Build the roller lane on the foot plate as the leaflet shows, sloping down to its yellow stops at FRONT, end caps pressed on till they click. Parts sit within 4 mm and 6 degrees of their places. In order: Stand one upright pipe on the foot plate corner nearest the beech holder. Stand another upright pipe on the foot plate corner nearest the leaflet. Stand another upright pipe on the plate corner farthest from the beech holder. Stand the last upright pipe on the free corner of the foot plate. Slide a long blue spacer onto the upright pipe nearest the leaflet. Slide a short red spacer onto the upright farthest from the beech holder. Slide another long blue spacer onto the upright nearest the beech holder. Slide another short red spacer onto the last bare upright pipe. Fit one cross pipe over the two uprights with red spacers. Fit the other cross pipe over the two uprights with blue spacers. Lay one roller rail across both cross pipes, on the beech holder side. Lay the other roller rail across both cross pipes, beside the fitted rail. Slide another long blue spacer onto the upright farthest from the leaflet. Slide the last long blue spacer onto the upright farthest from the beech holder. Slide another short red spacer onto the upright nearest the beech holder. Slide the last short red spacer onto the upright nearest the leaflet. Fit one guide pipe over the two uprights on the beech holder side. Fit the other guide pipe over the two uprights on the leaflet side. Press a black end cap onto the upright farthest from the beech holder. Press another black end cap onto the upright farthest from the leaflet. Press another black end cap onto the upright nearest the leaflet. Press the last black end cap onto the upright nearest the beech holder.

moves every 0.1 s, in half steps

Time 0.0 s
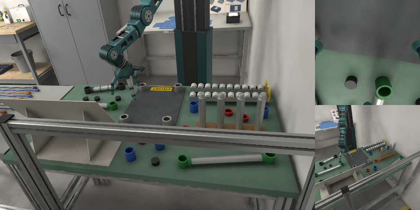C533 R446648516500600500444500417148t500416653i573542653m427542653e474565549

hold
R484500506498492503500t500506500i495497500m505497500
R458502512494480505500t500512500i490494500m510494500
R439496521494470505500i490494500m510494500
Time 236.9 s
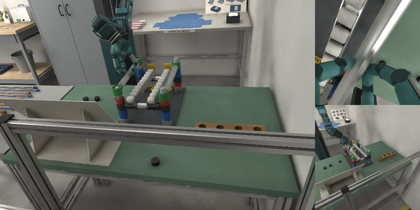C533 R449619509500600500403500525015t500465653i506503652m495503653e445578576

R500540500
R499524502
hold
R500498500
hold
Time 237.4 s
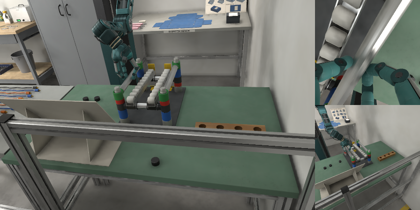C533 R449624509500600500403500525015t500465653i506503652m495503653e446579577

R500500500m523487483
Rt500513495i492495492m511494490
Rt500502499i513508500m488507499
Rt500495500i528516501m473515500
Rt500493500i529517502m472516500
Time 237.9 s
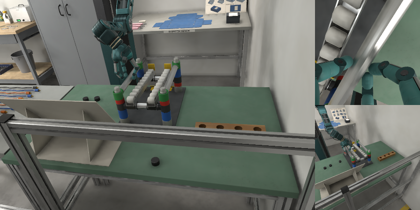C533 R449624509500600500403500525028t500464652i514508651m487508652e446579577

Rt500493500i523513501m474515500
Rt500496500i510506500m488507500
Rt500499500m495503500
R502494501t500501500
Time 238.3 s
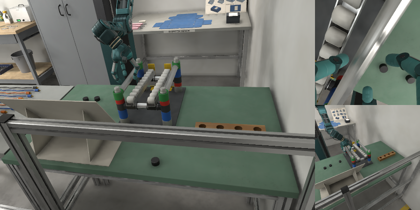C533 R449624509500600500403500525067t500458652i536521652m464521652e446579577

R502472501m501500500
R500448500
R495440504500504500500
R486448513502510501500t500502500i498499500m502499500
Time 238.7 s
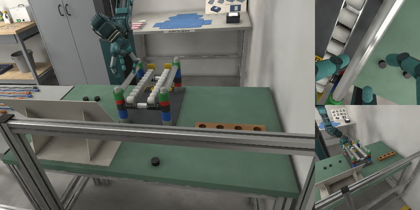C533 R449617509500600500403500525066t500459652i536521652m464521652e445577576

R465474529502522501500t500508500i493496500m507496500
R445502545500536500500t500502500i499499500m501499500
R432526555500544500500t500505499i493496499m507496499
R434546557500544500500t500502500i499499500m501499500
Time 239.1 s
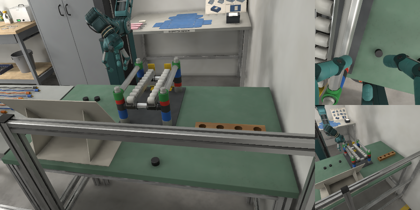C533 R439614518500600500412500547057t500463652i532519652m468519652e442583583

R447576548500542500500t500504500i496498500m504498500
R462604537502540501500t500504501i497498501m503498501
R475612526502532501500t500501500i499499500m501499500
R485606519499524502500t500508498i490494497m510494497
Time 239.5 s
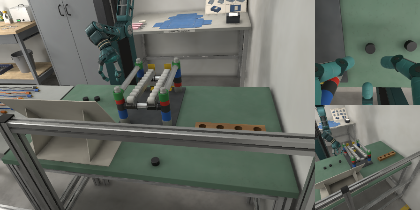C533 R430630526500600501427500568049t500467652i528516652m471517652e442592597

R493586510499516502500t500502500i499499500m502499500
R497562505t500505499i494497498m506497498
R499530502t500498501i503502501m497502501
hold
